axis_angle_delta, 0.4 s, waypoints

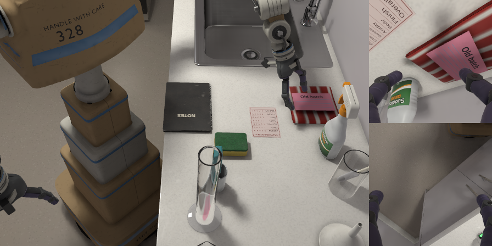R 454 -426 1107, 0 0 -100, 0 100 0, 126, tips 0 -74 146, 0 74 147. L 585 394 980, 48 10 -87, -19 98 1, 79, tips 0 48 146, 0 -48 146. Camera 913 -405 1805, -46 44 -77, 69 72 0

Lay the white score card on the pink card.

right position: 0.0 0.0 0.0; rotation: -0.06 -1.00 0.05 0.1
left position: -1.9 -4.6 0.0; rotation: 0.00 0.11 -0.99 26.5; thumb: 0.0 -0.1 0.0; index: 0.0 0.0 0.0
